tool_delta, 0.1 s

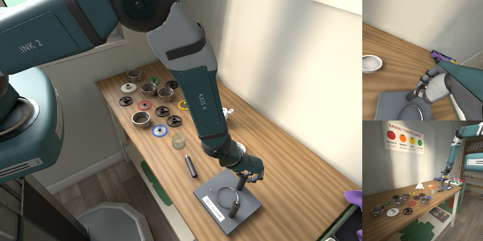R 204 619 346, 1 100 7, 100 -1 -6, 8, tips 20 37 123, 22 58 124, 2 61 125. Camera 718, 0 72 69, 100 0 0

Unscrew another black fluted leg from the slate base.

R500501499500490486493t500539476i498477488m503484492
